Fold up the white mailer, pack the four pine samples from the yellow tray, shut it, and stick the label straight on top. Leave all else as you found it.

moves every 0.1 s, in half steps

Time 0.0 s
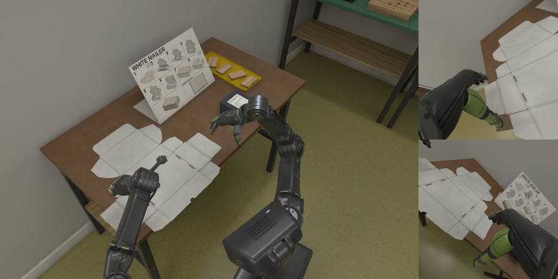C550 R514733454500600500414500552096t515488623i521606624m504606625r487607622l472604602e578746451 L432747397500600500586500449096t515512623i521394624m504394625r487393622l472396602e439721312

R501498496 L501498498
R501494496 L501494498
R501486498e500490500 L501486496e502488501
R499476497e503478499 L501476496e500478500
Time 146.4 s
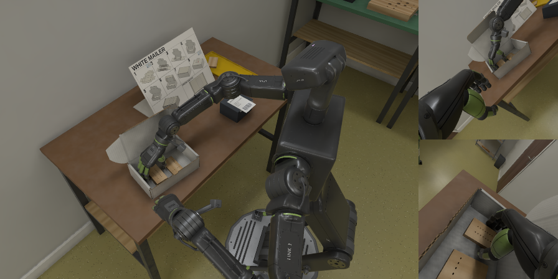C550 R443773442500600500424500435063t515508624i522586626m504586625r488586621l473587610e519711504 L470737375490598515555518419046t515484624i521423625m504423625r487422621l473421609e542711300

R503410503500502500500
R515396512500508500500
R534410523501516498500
R557440543500528500500e528438566
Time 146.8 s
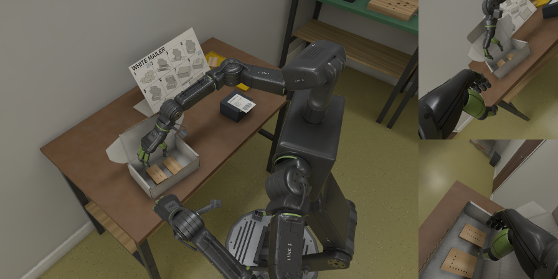C550 R447754445500600500419500442063t515508624i522586626m504586625r488586621l472588609e521700510 L470737374490598515555518419046t515484624i521423625m504423625r487422621l473421609e542711300

R578472559500540500500t500501500
R589488565501546498500i499499500m500499500
R591488564499546497500
R589492564499546497500
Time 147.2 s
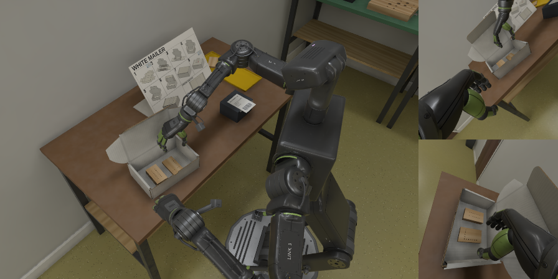C550 R465751459500600499404500472061t515509624i521585626m504585625r488586621l472588609e531691527 L470737375490598515555518419046t515484624i521423625m504423625r487422621l473421609e542711300

R587494563501546498500
R585492564501546498500e545484545
R582492565501546498500e545484540
R584490566501546498500e545490538
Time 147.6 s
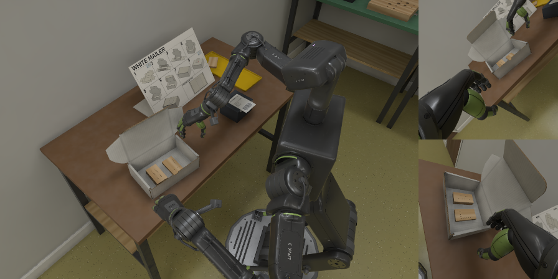C550 R483749472499600499400499506061t515509624i521585626m504585625r488586621l472588609e542688539 L470737375490598515555518419046t515484624i521423625m504423625r487422621l473421609e542711300

R586490567501546498500r500499500l500499500e548492537
R587492569501546498500e549492534
R581494563501542498500
R552496539501526498500
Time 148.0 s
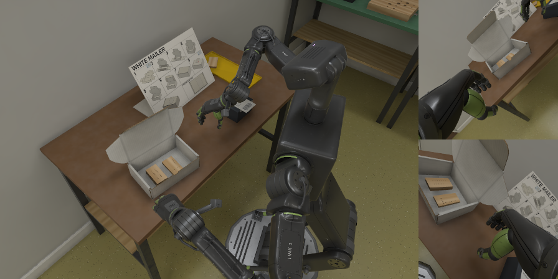C550 R501747486499600499407499536061t515509624i521585626m504585625r488585621l472587610e553687547 L470737375490598515555518419046t515484624i521423625m504423625r487422621l473421609e542711300

R518500515501510496500
hold
hold
hold
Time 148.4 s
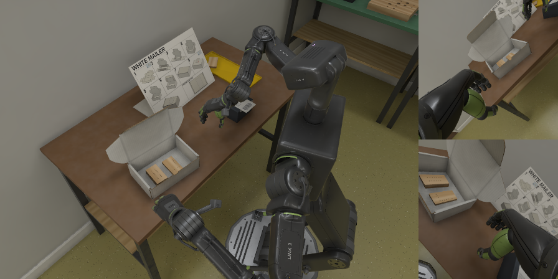C550 R501748486500600499408500538061t515509624i521585626m504585625r488585621l472587610e554687547 L470737374490598515555518419046t515484624i521423625m504423625r487422621l473421609e542711300

R504498501
R506498502
R507498503
hold
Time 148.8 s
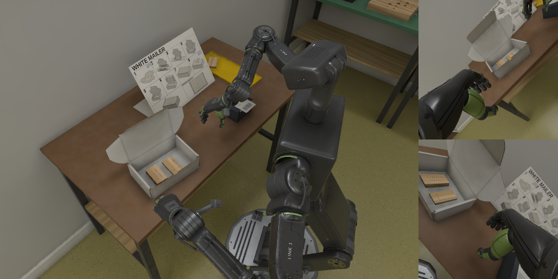C550 R502748486500600499408501538061t515509624i521585626m504585625r488585621l472587610e554687547 L470737375490598515555518419046t515484624i521423625m504423625r487422621l473421609e542711300

hold
hold
B499499502
B496494512
B492486527
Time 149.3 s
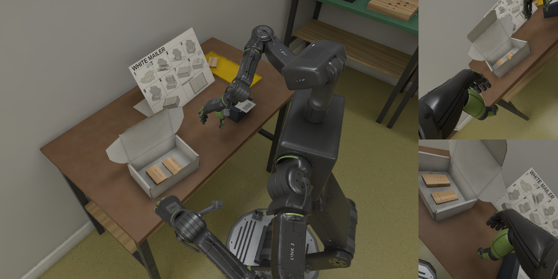C550 R501748485501600500407501536061t515509624i521585626m504585625r488585621l472587610e554687548 L472737373490598515557518420046t515484624i521423625m504423625r487422621l473421609e545711300

B488478543
B485471555
B483467564
B481464569
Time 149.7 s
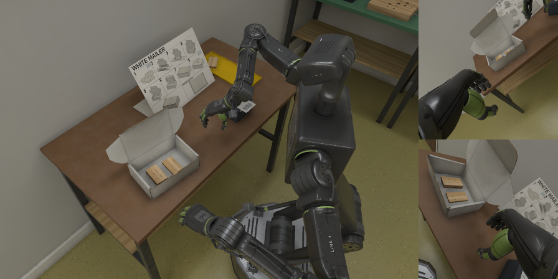C550 R503747481500600499402500520061t515509624i521585626m504585625r488585621l472587610e545687551 L494737365487598512570518431046t515484624i521423625m504423625r487422621l473421609e574711304

B481464570
B482465567
B484469560
B487475549
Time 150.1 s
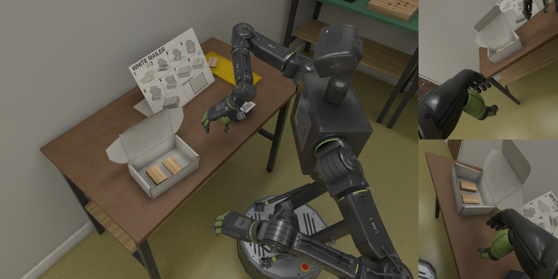C550 R506748476500600500400500502061t515509624i521585626m504585625r488585621l472587610e532687552 L516737360485598510581518444046t515484624i521423625m504423625r487422621l473421609e610711316

B491483534
B495490519
R497500497
hold
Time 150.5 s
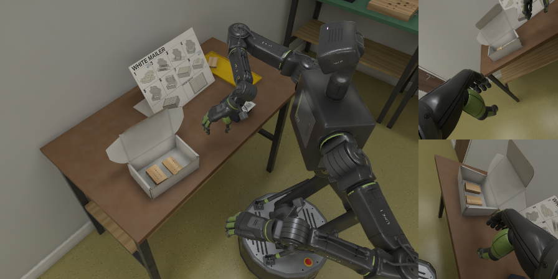C550 R506748475500600499400500495061t515509624i521585626m504585625r488585621l472587610e528687552 L525737360485598509585518450046t515484624i521423625m504423625r487422621l473421609e622711322

hold
hold
hold
hold
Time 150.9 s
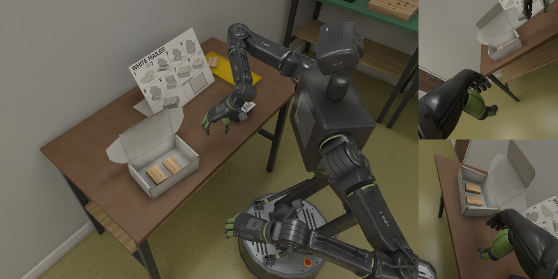C550 R506748474501600500400501496061t515509624i521585626m504585625r488585621l472587610e528687552 L524737359485598509585518450046t515484624i521423625m504423625r487422621l473421609e621711322

R480500537
R459504570500502500500
R469504599500504500500
R489504614
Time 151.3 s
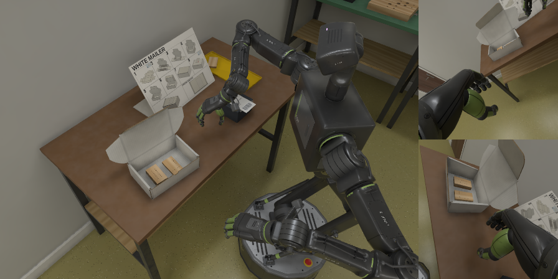C550 R500749490501600500400501497061t515509624i521585626m504585625r488585621l472587610e538689563 L524737359485598509585518450046t515484624i521423625m504423625r487422621l473421609e621711322

R500504626499502502500e614518588
R504506636e634520582
R517506643500504500500
R531506651
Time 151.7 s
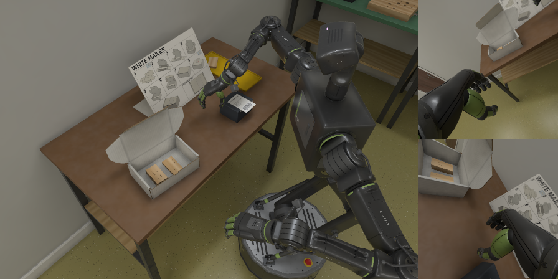C550 R501750515501600499400501499061t515509624i521585626m504585625r488585621l472587610e566695582 L525737359485598509585518450046t515484624i521423625m504423625r487422621l473421609e621711322

R553504648500504500500
R572504643
R586502629502502501500e682544487
R591500616502502501500e666540467
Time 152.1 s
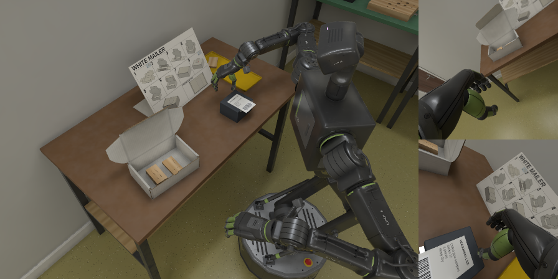C550 R518751549500600499400500501061t515509624i521585626m504585625r488585621l472587610e606704585 L525737360485598509585518450046t515484624i521423625m504423625r487422621l473421609e621711322

R594500595500502500500e651532452
R594498580501504498500e632522445
R589498565e607514442
R579500557501502498500r500501500l500501500e588510443
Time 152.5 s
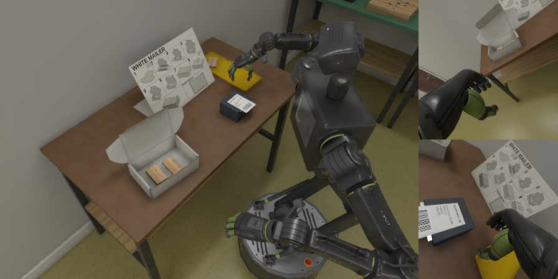C550 R538751566500600499400500503061t515509624i521585626m504585625r488585621l472587610e635710573 L525737360485598509585518450046t515484624i521423625m504423625r487422621l473421609e621711322

R552504560501502498500e555508461
R521506570501504498500
R482512581
R452518587500502500500e448500536
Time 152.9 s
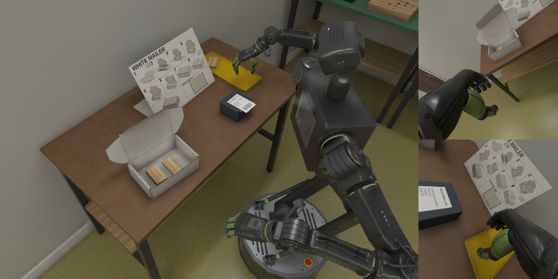C550 R542752579500600499400500505061t515509624i521585626m504585625r488586621l472588609e640710570 L525737359485598509584518450046t515484624i521423625m504423625r487422621l473421609e621711322

R438520592500504500500e435502542
R435520593e429498542
R433518592502504501500e423494539
R432518590e418496535
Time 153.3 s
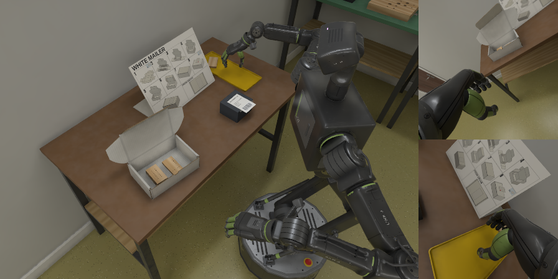C550 R527757601500600499400500508061t515509624i521585626m504585625r488586621l472588609e624710579 L525737360485598509585518450046t515484624i521423625m504423625r487422621l473421609e621711322

R433514588502504501500
R435514587
R435514589502504501500
R433512588
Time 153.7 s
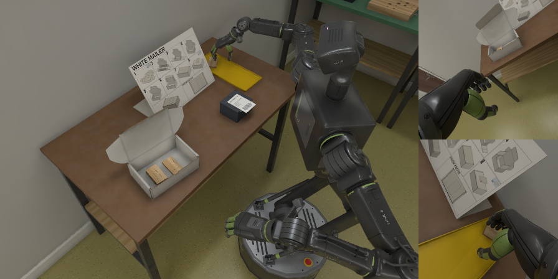C550 R515760618500600498400500509061t515509624i521585626m504585625r488586621l472588609e605707585 L525737360485598509585518450046t515484624i521423625m504423625r487422621l473421609e621711322

R437510581502504501500
R444508575
R460504555
R480498525
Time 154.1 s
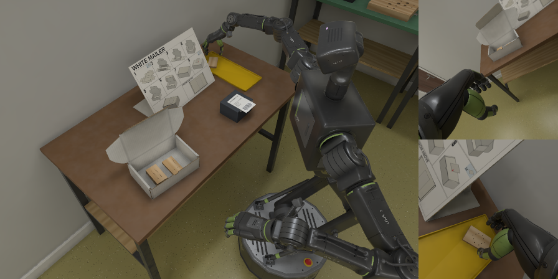C550 R503763635500600499401500511061t515509624i521585626m504585625r488586621l472588609e582699586 L524737360485598509585518450046t515484624i521423625m504423625r487422621l473421609e621711322

R496498505
R503498499502502501500
R501498498
hold
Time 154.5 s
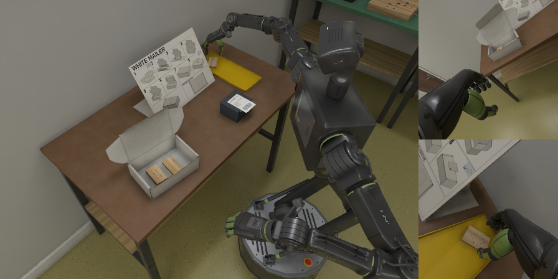C550 R503763635500600499401500512061t515509624i521585626m504585625r488586621l472588609e581699585 L525737360485598509585518450046t515484624i521423625m504423625r487422621l473421609e621711322

R499520497
R499560497
R501576498500502500500e471512493
R502554501e482518496 Le497506501
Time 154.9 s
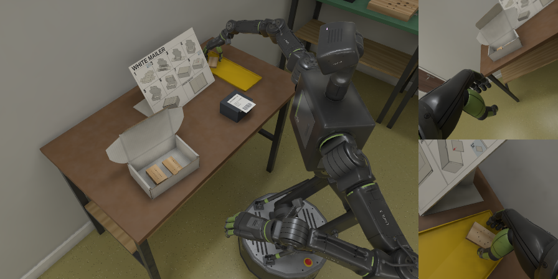C550 R502775635500600499401500512061t515509624i521585626m504585625r488586621l472588609e576700585 L525737360485598509585518450046t515484624i521423625m504423625r487422621l473421609e621711322

R502526501
R503508499
hold
hold
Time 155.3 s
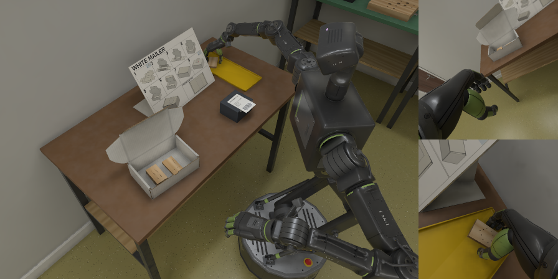C550 R503777635499600499401500513061t515509624i521585626m504585625r488586621l472588609e575702584 L525737360485598509585518450046t515484624i521423625m504423625r487422621l473421609e621712322

hold
Rt500510500i500490500m500489500r500489500l500490500
Rt500512500i500489500m500488500r500488500l500489500
Rt500511500i500489500m500489500r500488500l500490499
Rt500505499i500499499m500500499r500497500l500497499
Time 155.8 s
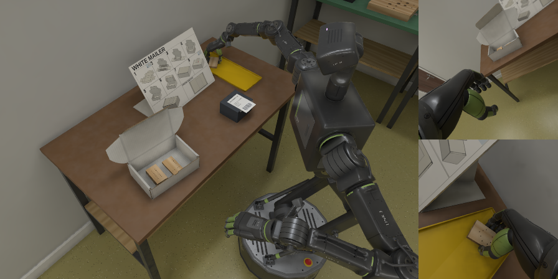C550 R503777635500600499401500513047t515515625i521576626m504576626r487575622l473577609e575702584 L525737360485598509585518450046t515484624i521423625m504423625r487422621l473421609e621712322

Rt501517497i500495499m500499499r500498500
Rt502528493i500490498m500496498r500497499
R501478498t501528493i500487498m500493498
R501436498t501529493i500483497m500490498l500497500
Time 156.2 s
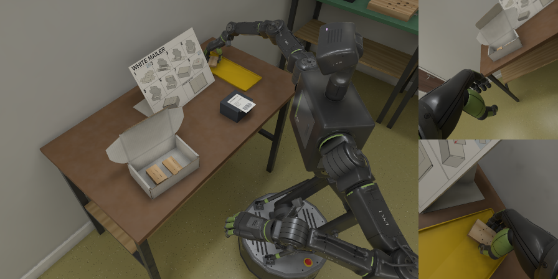C550 R503776635500600499401500512045t516518624i521578625m504577625r487576622l473576609e576701585 L525737360485598509585518450046t515484624i521423625m504423625r487422621l473421609e621712322

R500422500t500527493m501489498
R503452499
Rt500528493m501490498
hold
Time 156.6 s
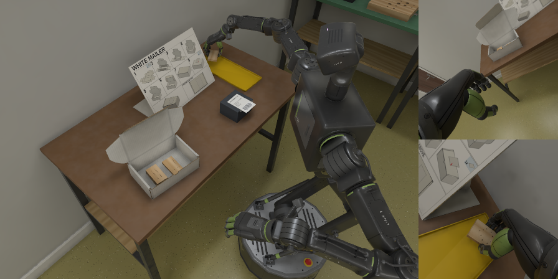C550 R503766635500600499401500513044t516517624i521577625m504576626r487576622l473573609e581700585 L525737360485598509585518450046t515484624i521423625m504423625r487422621l473421609e621712322

hold
hold
hold
R500496496
R498496495
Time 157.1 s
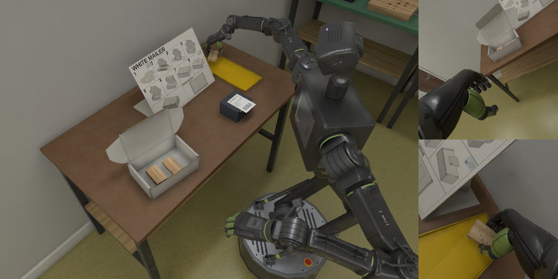C550 R503766635500600499401500513044t516517624i521577625m504576626r487576622l473573609e581700585 L525737360485598509585518450046t515484624i521423625m504423625r487422621l473421609e621712322

hold
hold
R504496491
R523492462501494498500e557502507
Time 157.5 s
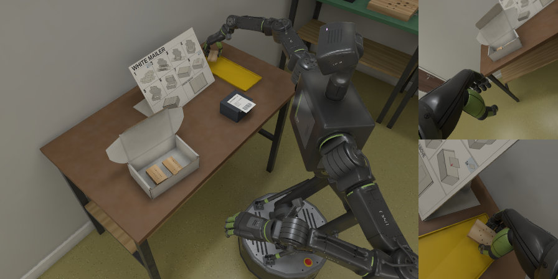C550 R503766634500600499401500513044t516517624i521577625m504576626r487576622l473573609e582700586 L525737360485598509585518450046t515484624i521423625m504423625r487422621l473421609e621712322

R545486431500488500500e598506507
R559478417500486500500e609504500
R563476413500486500500
R564478409500484500500t499528493r501496499
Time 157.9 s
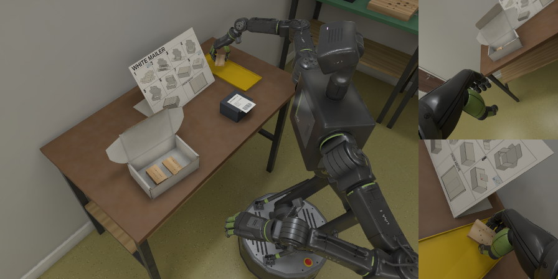C550 R514762618500600500400500503044t516517624i521577625m504576626r487576622l473573609e603701586 L525737360485598509585518450046t515484624i521423625m504423625r487422621l473421609e621711322

R566482405498484499500
R565482407498484499500
R563478406498484499500e583500472
R564474409498484499500e578498468
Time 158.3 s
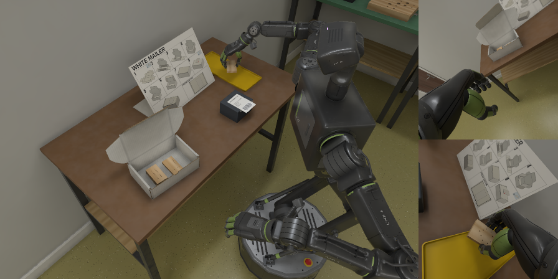C550 R528758598499600501400499492044t515517624i521577625m504577626r488576621l473573609e623701580 L525737360485598509585518450046t515484624i521423625m504423625r487422621l473421609e621711322

R566472410498484499500e571498465
R564474409496484499500e565496463
R559480407497484497500e564494462
R539484403499484497500e545494470
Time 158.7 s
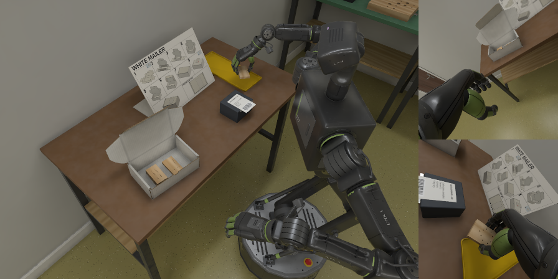C550 R542753579500600500402500480044t515517624i521577625m504577626r488576621l473573609e638700572 L525737360485598509585518450046t515484624i521423625m504423625r487422621l473421609e621711322

R513490398498484499500
R481494403496486499500
R455500415498488499500
R435500424498488499500e429494546
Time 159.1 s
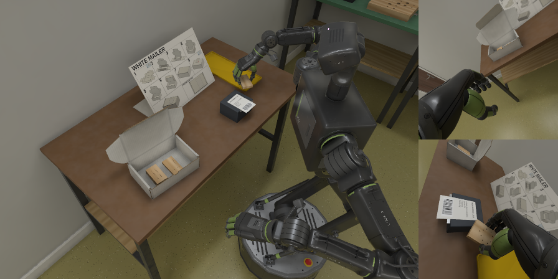C550 R539751559500600500405500470044t515517624i521577625m504577626r488576621l473573609e636697573 L525737359485598509585518450046t515484624i521423625m504423625r487422621l473421609e621711322

R428498426498488499500e411500550
R423496422500490500500e392506549
R422498413500490500500
R423500403500490500500
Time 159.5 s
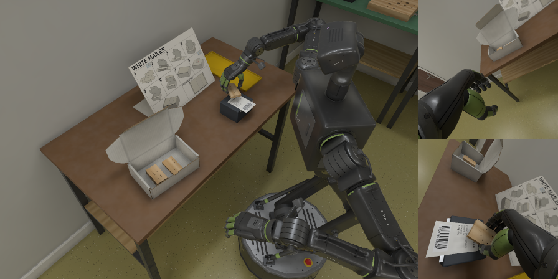C550 R523751541500600500407500462044t515517624i521577625m504577626r488576621l473573609e613698584 L525737360485598509585518450046t515484624i521423625m504423625r487422621l473421609e621711322

R426502395500490500500
R434500385499490502500
R446500381499490502500
R460500378499490502500
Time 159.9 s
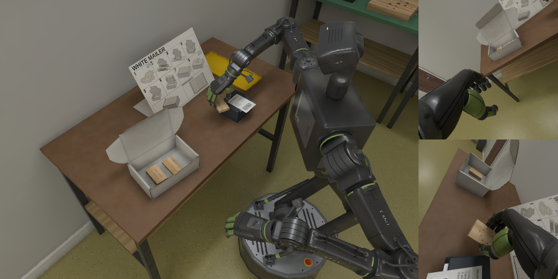C550 R509751517500600500411500455044t515517624i521577625m504577626r488576621l473573609e581698585 L525737360485598509585518450046t515484624i521423625m504423625r487422621l473421609e621711322

R472502381500490500500
R481504386500490500500e377504458
R482506395499490502500e389502448
R471504406499490502500
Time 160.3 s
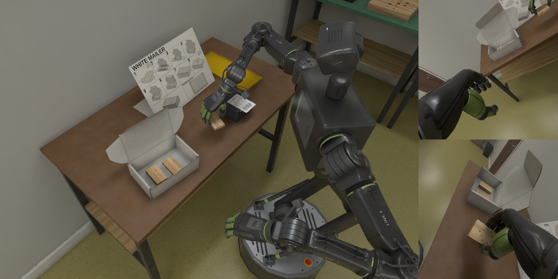C550 R503753493500600500414500449044t515517624i521577625m504577626r488576621l473573609e554700576 L524737359485598509585518450046t515484624i521423625m504423625r487422621l473421609e621711322

R457502411498490499500
R442498416498490499500
R433498421499490502500t501528493m500490497
R427496421499492502500
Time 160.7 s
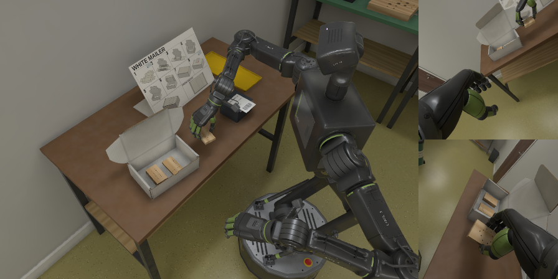C550 R491753474501600500418501443044t515517624i521577625m504577626r488576621l473573609e535701561 L524737359485598509585518450046t515484624i521423625m504423625r487422621l473421609e621711322

R425496422499492502500e436494420
R424498424499490502500
R422500428499490502500
R425514438499492502500
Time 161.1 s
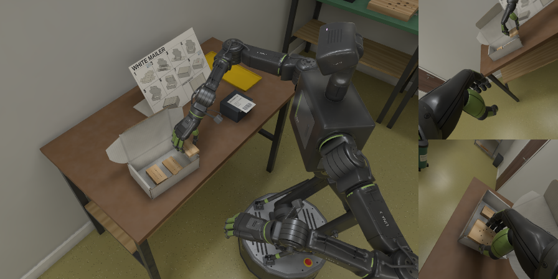C550 R477753459501600500422501438044t515517624i521577625m504576625r488576621l473573609e522701543 L524737359485598509585518450046t515484624i521423625m504423625r487422621l473421609e621711322

R429536450499494502500
R446566480
R467590509
R484578520e505540498
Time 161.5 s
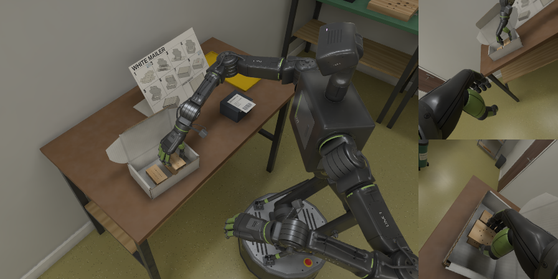C550 R462766450501600500424501435044t515517624i521577625m504576625r488576621l473573609e518709533 L524737359485598509585518450046t515484624i521423625m504423625r487422621l473421609e621711322

R497550514e503520499
R502522505
R504510501t501525495i500487498m500492498r500497500
Rt500510498i500494499m500496499r500499500
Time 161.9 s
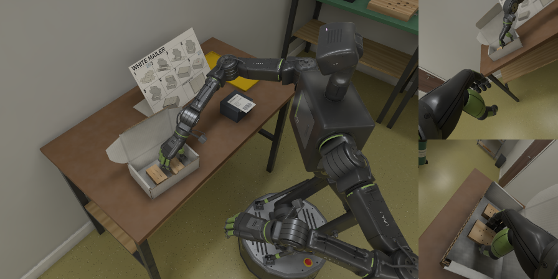C550 R462774452500600500424500435044t515517624i521577625m504577625r488576621l473573609e519711532 L525737359485598509585518450046t515484624i521423625m504423625r487422621l473421609e622711322

Rt500499500i500501500m500501500r500501500l500501500
R500498504t500497500i500503500m500503500r500503500l500503500
Rt500496500i500505500m500505500r500505500l500505500
Rt500491500i500510500m500510500r500509500l500514500
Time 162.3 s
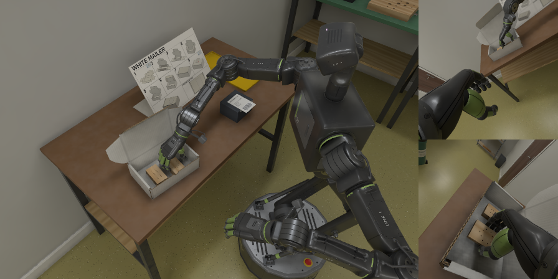C550 R462774452500600500424500435049t515514624i521579625m504579626r488578621l473575609e519712532 L524737359485598509585518450046t515484624i521423625m504423625r487422621l473421609e621711322

R502498501500498500500t500493500i500507500m500506500r500507500l500512500
Rt500496500i500503500l500508500
R502494501
R505458498
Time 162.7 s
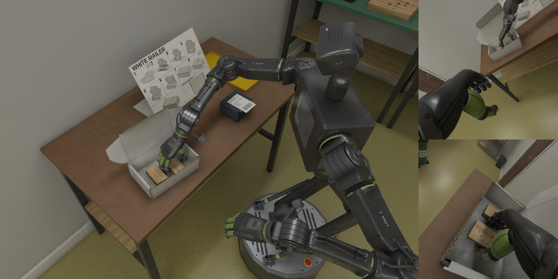C550 R462774451500600500425500434063t515508624i521586626m504586626r488586621l473588609e519711532 L524737359485598509585518450046t515484624i521423625m504423625r487422621l473421609e621711322

R511414493t500501500i500499500m500499500
R525396501500506500500
R539406515500512500500t500502500i500498500m500498500r500498500l500498500e508448531
R549434546500518500500t501507500i500498500
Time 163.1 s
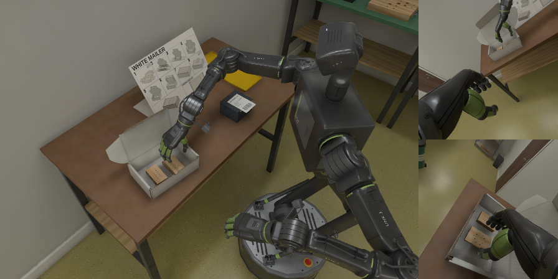C550 R467755452500600500422500438061t515509624i521585626m504585626r488585621l473587609e519702536 L524737359485598509585518450046t515484624i521423625m504423625r487422621l473421609e621711322

R557464575500526500500t500503500m500497500r500498500l500498500
R563480592498530499500t500507500i500497500r500498500l500498500
R567482596499532497500t500501500i500498500m500497500r500498500l500498500
R564482597501532498500t500506500i500497500r500497500l500498500
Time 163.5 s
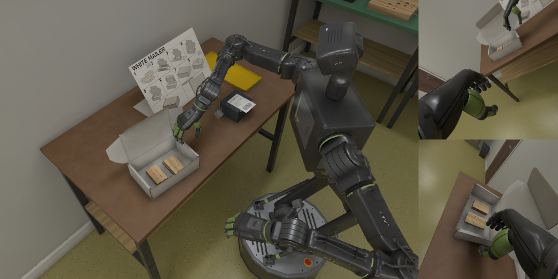C550 R479749469500600499410499456052t515515624i521582626m504582626r488583621l473584609e528699553 L524737359485598509585518450046t515484624i521423625m504423625r487422621l473421609e621711322

R561482594501532498500t500499500i500498500m500497500l500498500e559488571
R560484595501532498500t500506499i500496499m500498499r500497500l500498500e564486567
R560486597501532498500t500499500i500498500m500497500e572488565
R562488596501530498500t500506500i500497500m500498500r500497500l500498500
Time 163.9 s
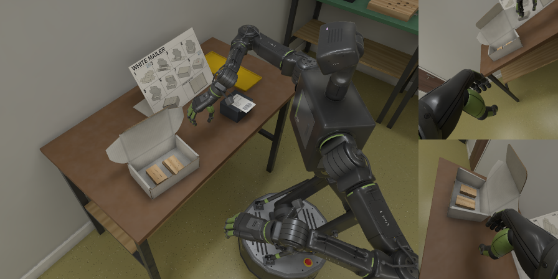C550 R492745489499600499402499478045t515518624i521578625m504579625r488580621l473582609e542697568 L524737359485598509585518450046t515484624i521423625m504423625r487422621l473421609e621711322

R565486595501530498500t500498500i500499500
R546490566501520498500i500499500
R520498527501508498500t500497500
hold
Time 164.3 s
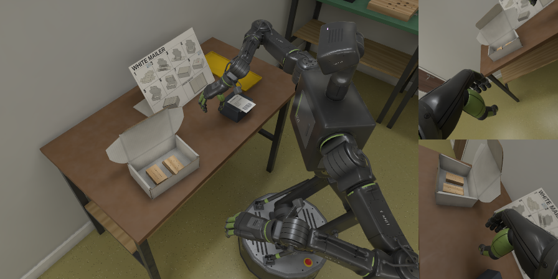C550 R502743503499600499400499493046t515517624i521577625m504578625r488578622l473580609e555697577 L525737360485598509585518450046t515484624i521423625m504423625r487422621l473421609e621711322

hold
hold
hold
R502498505
